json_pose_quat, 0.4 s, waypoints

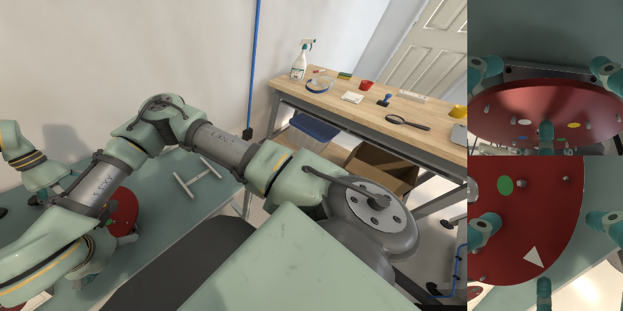R 375 130 75, 38 6 -92, -91 -16 -39, 93, tips 0 -55 146, 48 24 147, -48 26 147. L 582 164 75, -32 -6 -94, 61 -77 -16, 93, tips 0 57 147, 48 -25 147, -46 -25 146. Base. Camera 87 -51 537, 51 -45 -73, -66 -75 0
{"right": {"position": [0.375, 0.130, 0.075], "rotation": [0.150, -0.750, 0.632, -0.127], "gripper": 0.093, "thumb": [0.000, -0.055, 0.146], "index": [0.048, 0.024, 0.147], "middle": [-0.048, 0.026, 0.147]}, "left": {"position": [0.582, 0.164, 0.075], "rotation": [0.028, -0.927, -0.336, 0.165], "gripper": 0.093, "thumb": [0.000, 0.057, 0.147], "index": [0.048, -0.025, 0.147], "middle": [-0.046, -0.025, 0.146]}, "base": [0.000, 0.000, 0.000]}

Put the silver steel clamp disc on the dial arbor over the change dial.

{"right": {"position": [0.373, 0.128, 0.076], "rotation": [0.149, -0.750, 0.632, -0.128], "gripper": 0.094, "index": [0.047, 0.027, 0.147], "middle": [-0.048, 0.027, 0.147]}, "left": {"position": [0.584, 0.164, 0.076], "rotation": [0.028, -0.927, -0.335, 0.164], "gripper": 0.094, "thumb": [0.000, 0.055, 0.147], "index": [0.048, -0.027, 0.147], "middle": [-0.048, -0.027, 0.146]}, "base": [0.000, 0.000, -0.001]}
